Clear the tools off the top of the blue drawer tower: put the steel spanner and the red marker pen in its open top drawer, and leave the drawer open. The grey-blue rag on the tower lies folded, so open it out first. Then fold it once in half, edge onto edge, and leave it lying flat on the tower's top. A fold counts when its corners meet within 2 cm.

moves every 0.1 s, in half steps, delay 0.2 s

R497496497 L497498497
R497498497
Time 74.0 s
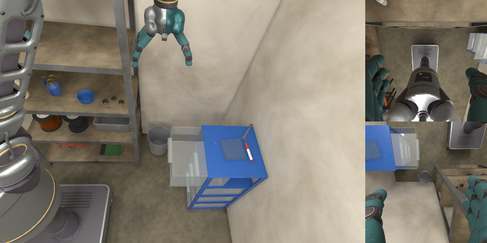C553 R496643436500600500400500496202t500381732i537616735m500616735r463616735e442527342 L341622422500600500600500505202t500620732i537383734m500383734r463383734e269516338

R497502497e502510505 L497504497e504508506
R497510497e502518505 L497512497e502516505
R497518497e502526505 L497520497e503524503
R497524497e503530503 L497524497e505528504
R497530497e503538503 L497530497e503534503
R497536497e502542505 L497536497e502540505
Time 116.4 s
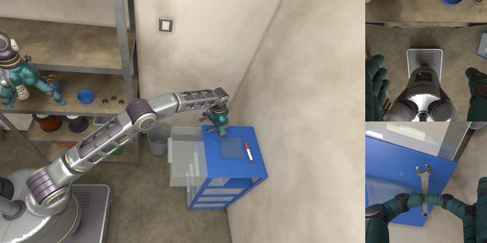C553 R594774439522597508468500595005t500480708i537640726m500513711r463640726e479671378 L341715422500600500600500505202t500620732i537383734m500383734r463383734e269610339

R492492492
R468486473502504501500
R440484453504508502500
R422480438504508502500
R417478434503508503500
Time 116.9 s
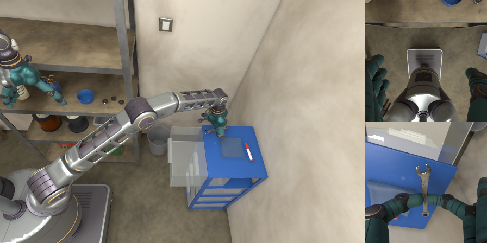C553 R588775434522597508471499596005t500480708i537640726m500513711r463640726e474662375 L341716422500600500600500505202t500620732i537383734m500383734r463383734e269610338

R417482434501510507500
R421486436499510506500
R423494437499510506500
R426504438501512509500
R433524439502514510500
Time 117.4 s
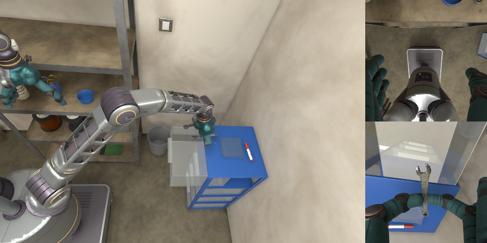C553 R567772417522597510479495598005t500480708i537640726m500513711r463640726e460638360 L341716422500600500600500505202t500620732i537383734m500383734r463383734e269610339

R439542439505514509500
R445558444506516507500
R453564452506516507500
R465576465502510505500
R482584477
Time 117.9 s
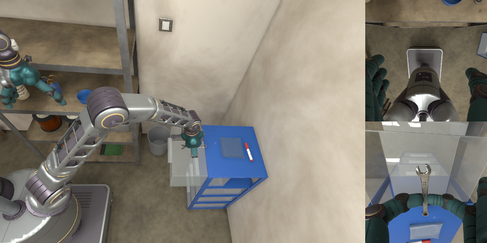C553 R551785403519597513494488599005t500480708i537640726m500513711r463640726e456631352 L341716422500600500600500505202t500620732i537383734m500383734r463383734e269610339

R501590487
R519588495
R535584500
R548580499
R546582500503500499500e556574526
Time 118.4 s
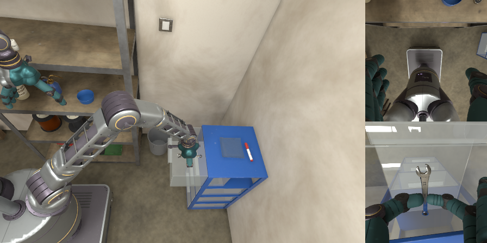C553 R552808400518598512495489599005t500480708i537640726m500513711r463640726e464640357 L341716422501600500600499505202t500620732i537383734m500383734r463383734e269610339

R535586500
R524582499
R515572500
R506554501
R503540499
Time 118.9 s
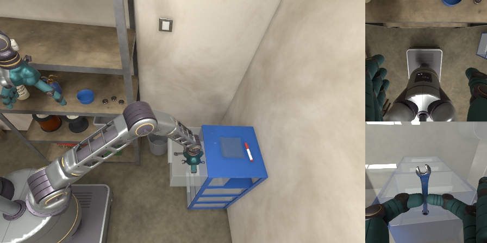C553 R561831401516598512496489599005t500480708i537640726m500513711r463640726e479659364 L341716422501600500600499505202t500620732i537383734m500383734r463383734e269610338

R500520500
hold
R500494500
hold
hold
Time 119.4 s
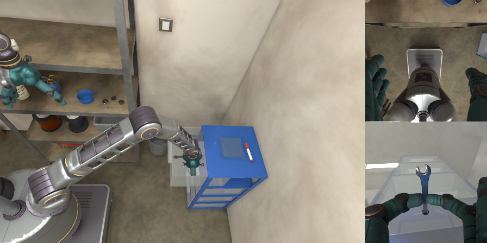C553 R562840401518598512495488599005t500480708i537640726m500513711r463640726e483667365 L341716422500600500600500505202t500620732i537383734m500383734r463383734e269610338

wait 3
R500494500
hold
R498496499
hold
hold
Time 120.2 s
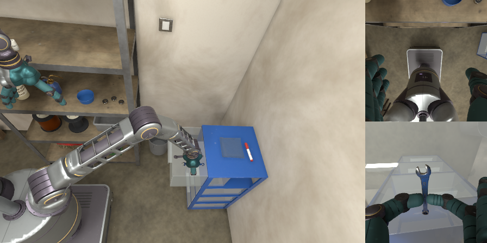C553 R563840401518598513495488599005t500480708i537640726m500513711r463640726e483667365 L341716422500600500600500505202t500620732i537383734m500383734r463383734e269610339

R499500497
R499504497
R498506499
R498504499
R498504499
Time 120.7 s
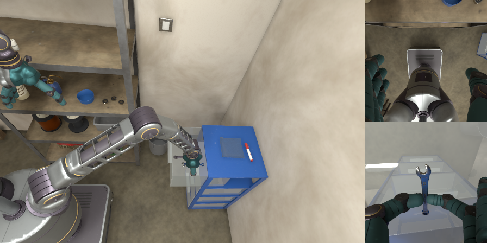C553 R563841401518598513495488599005t500480708i537640726m500513711r463640726e484667365 L341716422500600500600500505202t500620732i537383734m500383734r463383734e269610339

R499506497
R498506499
R499504497501500498500
R498494499500500500500
R499494497500500500500
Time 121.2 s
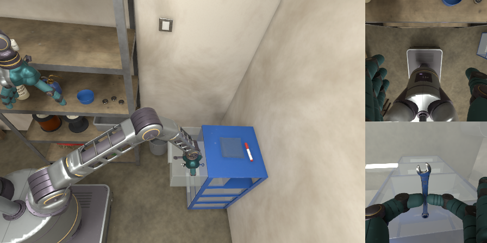C553 R563843401518598513495488599005t500480708i537640726m500513711r463640726e485669366 L341716422500600500600500505202t500620732i537383734m500383734r463383734e269610338

hold
R499496497
R498494499
hold
Rt500505498i500502498m500491495r500502498
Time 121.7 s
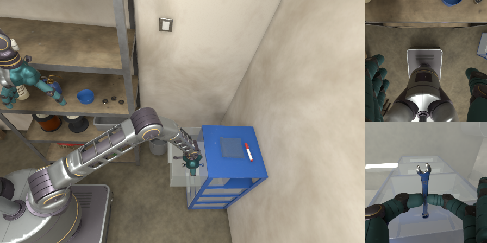C553 R563843401518598513495488599005t500480708i537640726m500513711r463640726e485669365 L341716422500600500600500505202t500620732i537383734m500383734r463383734e269610339

R499494497t500502499i500501499m500496498r500501499
R499492497t500499500i500501500m500501500r500501500
R499490497
R498486499t500498500m500503500
R496474498t500495500i500511493m500508500r500511493
R494458498t500499500i500517488m500502500r500517488
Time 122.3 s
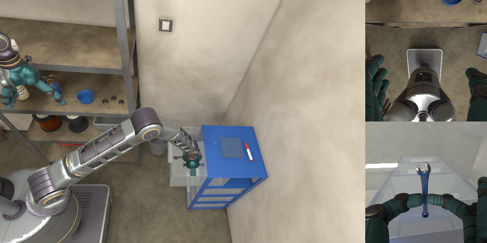C553 R563843401518597513495488599006t500480708i537638727m500513711r463638727e484669365 L341716422500600500600500505202t500620732i537383734m500383734r463383734e269610339

R492434499t500495500i500515489m500506500r500515489
R489414500t500499500i500512490m500501500r500512491
R486402498t500494500i500507494m500507500r500507494
R486398496t500489500m500511499
R488398497t500485502m500516499r500507494
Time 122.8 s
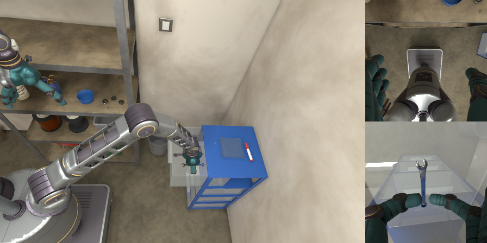C553 R561830401519597513495488599017t500475708i537654716m500520711r463654715e479659363 L341716422500600500600500505202t500620732i537383734m500383734r463383734e269610339

R490398498t500485510i500506494m500517510
R492398499t500481523i500506494m500517521
R493398497t500480521i500506494m500518522
R492398499t500480513i500508493m500516513
R493398497t500482505m500516505
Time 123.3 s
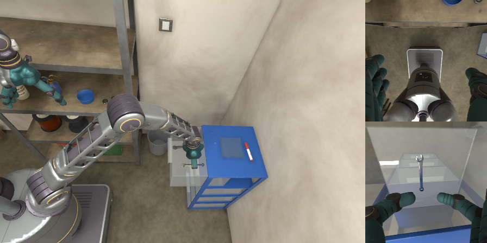C553 R558803401519597513495487599057t500456719i537656713m500542721r463664707e467642357 L341716422500600500600500505202t500620732i537383734m500383734r463383734e269610339

R494426498t500482501i500504496m500517501
R496466498t500483498i500506495m500518500
Rt500483498m500518500
Rt500482499i500504496m500518500
Rt500480500i500505495m500518500
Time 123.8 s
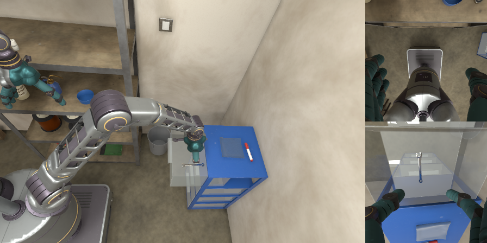C553 R557783400519597513495488599114t500427733i537658712m500569735r463664707e459633351 L341716422500600500600500505202t500620732i537383734m500383734r463383734e269610339

Rt500487500
Rt500493500
R497494497
Rt500500499i500506494
Rm500501500
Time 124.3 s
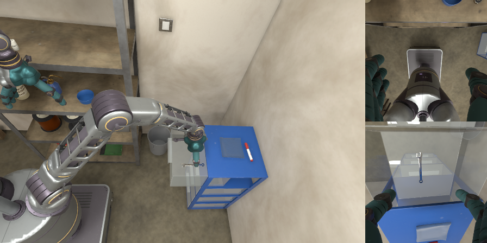C553 R557784400518598513495488599159t500405732i537660711m500592735r463664707e459633351 L341716422500600500600500505202t500620732i537383734m500383734r463383734e269610339

hold
Ri500506494
R504492500503510499500t500496501m500504500
R523478501507538499500t500491501m500510500
R540464502511562500500m500514500
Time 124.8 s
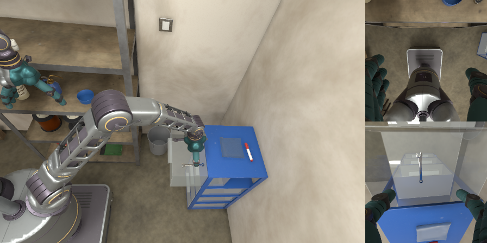C553 R557784400518598513496488599160t500405731i537660711m500593735r463664707e459633351 L341716422500600500600500505202t500620732i537383734m500383734r463383734e269610339

R549458503513572501500t500485500m500517499
R549460501513574501500t500488501m500515499e495514542
R551462502512572498500m500509500
R550464504512570498500
R553468503512570498500t500494499
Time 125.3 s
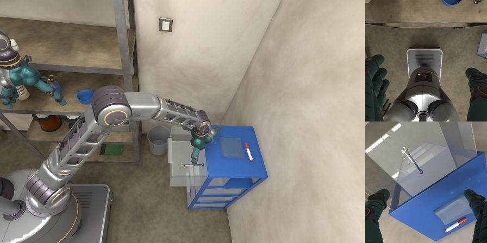C553 R569775401525596510554478581200t500387732i537660711m500615734r463664707e458634357 L341716422500600500600500505202t500620732i537383734m500383734r463383734e269610339

R555470504514570497500t500495499
R558474503517570496500
R563478501519568495500
R569482501525566493500
R574486501528566490500
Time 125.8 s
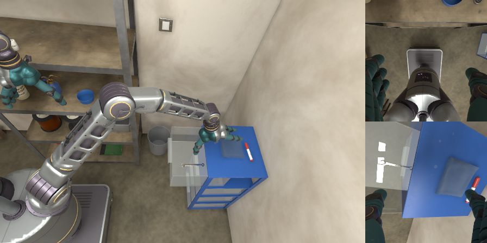C553 R585768402529596503592471524202t500381732i537660710m500617735r463664707e459641369 L341716422500600500600500505202t500620732i537383734m500383734r463383734e269610338

R574492499530566491500
R574494501530566491500
R576496500529566488500
R578496501529564488500
R581500500531564489500
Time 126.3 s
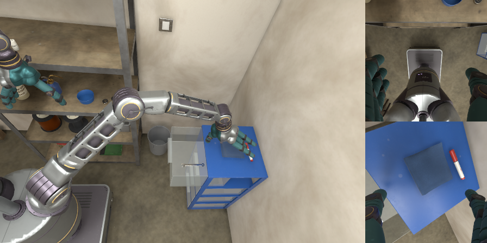C553 R605766403536593505584470455202t500381732i537660710m500617735r463664707e467654377 L341716422501600500600499505202t500620732i537383734m500383734r463383734e269610338

R585504499531562487500
R594508499533558488500
R601510497534556486500
R604514496534554486500
R591514500532546485500
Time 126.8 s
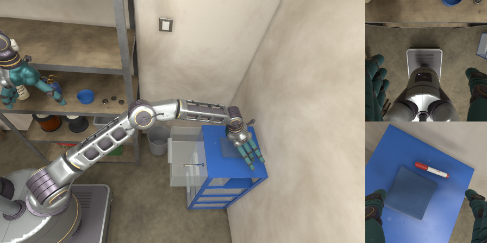C553 R631767404546589504533487406202t500381732i537660710m500617735r463664707e482679379 L341716422501600500600499505202t500620732i537383734m500383734r463383734e268610338

R558506496521526487500
R523496497
R503490499503498493500
hold
hold
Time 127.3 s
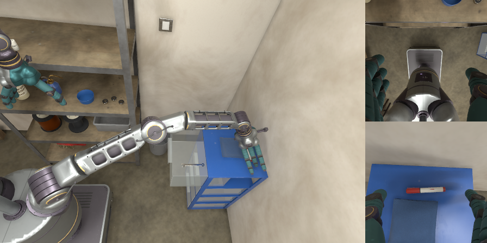C553 R644770404552585505510500400202t500381732i537660710m500617735r463664707e490693375 L341715422500600500600500505202t500620732i537383734m500383734r463383734e268610338

R500498496
hold
R498496495
R498496495
hold
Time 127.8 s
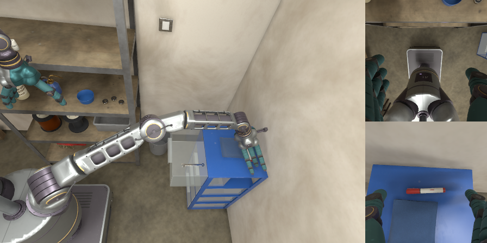C553 R645770404553585506510501401202t500381732i537660710m500617735r463664707e489691376 L341716422500600500600500505202t500620732i537383734m500383734r463383734e269610338

hold
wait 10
R501506498500498500500t500506500i500504496m500495500
R505518498t500512500m500489500
R505526498500498500500t500512500m500489500
R506522501t500510499m500489499
